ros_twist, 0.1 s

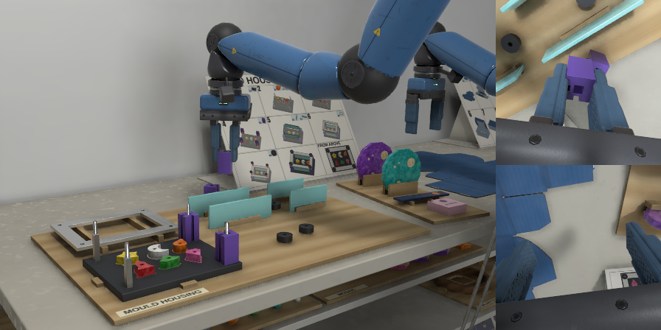R 485 -272 141, 0 0 -100, 0 100 0, 94. L 573 288 123, 1 0 -100, 72 70 1, 25. Base. Camera -318 960 345, 75 -62 -21, -63 -77 1

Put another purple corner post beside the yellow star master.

right_twist: {linear: {x: 0.000, y: 0.000, z: 0.000}, angular: {x: 0.00, y: 0.00, z: 0.00}}
right_gripper: {position: 0.094}
left_twist: {linear: {x: -0.103, y: 0.277, z: 0.018}, angular: {x: 0.03, y: 0.03, z: -0.66}}
left_gripper: {position: 0.000}
cmd_vel: {linear: {x: 0.000, y: 0.000}, angular: {z: 0.00}}
